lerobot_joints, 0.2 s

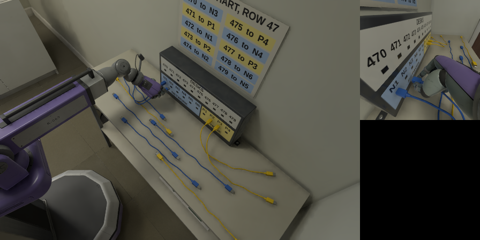R joints -17 89 50 -46 -60 121, 721 78 83, 62 15 -77, 23 -97 0, 0, tips 16 38 121, 16 63 122, 7 33 70, -8 29 64, -17 31 57. Torso joints 542. Base. Camera 379 -552 873, 33 46 -82, 85 -52 5
{"j1.pos": -16.7, "j2.pos": 88.5, "j3.pos": 50.4, "j4.pos": -46.3, "j5.pos": -60.4, "j6.pos": 120.5, "grip.pos": 0, "thumb_x.pos": 15.7, "thumb_y.pos": 38.0, "thumb_z.pos": 121.2, "index_x.pos": 15.6, "index_y.pos": 62.7, "index_z.pos": 122.3, "middle_x.pos": 7.1, "middle_y.pos": 32.9, "middle_z.pos": 70.2, "ring_x.pos": -7.8, "ring_y.pos": 29.1, "ring_z.pos": 64.4, "little_x.pos": -17.0, "little_y.pos": 31.0, "little_z.pos": 56.6, "t1.pos": 542.0, "forward.pos": 0.0, "left.pos": 0.0, "turn_left.pos": 0.0}

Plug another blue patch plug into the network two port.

{"j1.pos": -16.6, "j2.pos": 88.3, "j3.pos": 52.2, "j4.pos": -46.4, "j5.pos": -60.3, "j6.pos": 120.6, "grip.pos": 0, "thumb_x.pos": 17.7, "thumb_y.pos": 49.0, "thumb_z.pos": 117.2, "index_x.pos": 17.6, "index_y.pos": 50.7, "index_z.pos": 119.3, "middle_x.pos": 7.1, "middle_y.pos": 32.9, "middle_z.pos": 69.3, "ring_x.pos": -7.8, "ring_y.pos": 29.1, "ring_z.pos": 62.4, "little_x.pos": -16.6, "little_y.pos": 31.0, "little_z.pos": 57.4, "t1.pos": 542.0, "forward.pos": 0.1, "left.pos": 0.1, "turn_left.pos": 0.0}
